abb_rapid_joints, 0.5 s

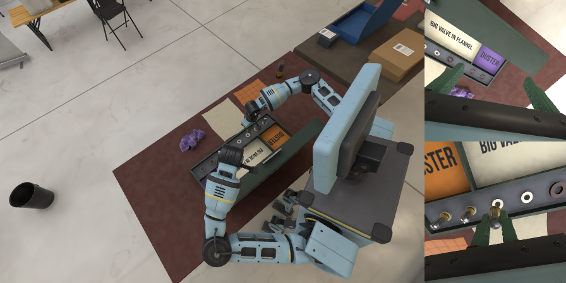R joints 105 39 -110 93 -89 71 -105, 494 -224 919, -1 0 -100, 36 93 -1, 20. L joints 109 37 -65 110 104 -115 77, 397 170 1201, 0 0 -100, 0 100 0, 110. Torso joints 492. Base. Camera 265 395 2036, 31 -34 -89, -84 -54 -9
T_ROB_R: MoveAbsJ [104.9,39.2,-110.3,93.2,-89.5,71.0,-105.5], vmax, fine, tool0;
T_ROB_R: g_MoveTo 19.8;
T_ROB_L: MoveAbsJ [108.9,37.2,-64.9,109.5,104.5,-114.9,76.6], vmax, fine, tool0;
T_ROB_L: g_MoveTo 110.0;
Set_torso [492.3];
Set_base [0.0,0.0,0.0];

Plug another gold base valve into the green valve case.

T_ROB_R: MoveAbsJ [100.4,37.0,-111.1,89.1,-92.4,67.0,-106.9], vmax, fine, tool0;
T_ROB_R: g_MoveTo 14.9;
Set_base [-0.1,0.0,0.0];
